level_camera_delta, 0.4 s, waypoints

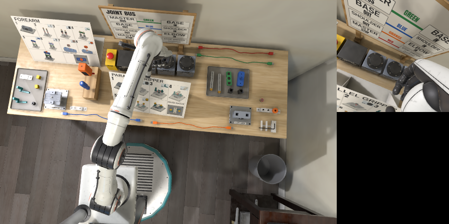R -78 1083 348, -11 86 -50, 32 50 80, 17, tips 24 39 155, 25 93 156, 9 62 105, -14 57 94, -30 55 85. Base. Camera 2205, 0 99 14, 100 0 0

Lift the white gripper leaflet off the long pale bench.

R491527512502479506500t500500500i500500500m500500500r500500500l500500501 B500500500
